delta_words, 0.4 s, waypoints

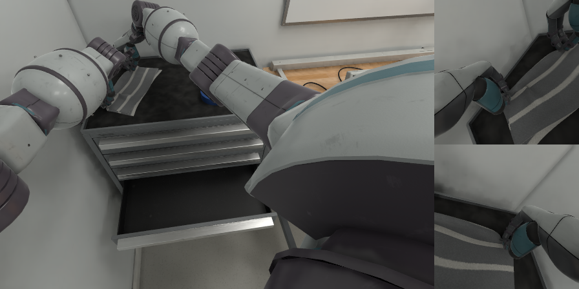R -365 540 889, -2 100 2, -93 -2 37, 0, tips 23 54 148, 30 72 152, 6 71 151. L -403 541 658, -1 100 6, 92 3 -40, 0, tips 24 -55 147, 29 -74 151, 6 -73 150. Camera 1517, 0 76 64, 100 0 0

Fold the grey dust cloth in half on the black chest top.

R right 1 down 9 away 1 tipleft 1t503521491i500482494m501493498 L right 1 down 7 away 2 tipleft 1t502480492i500520494m500508499
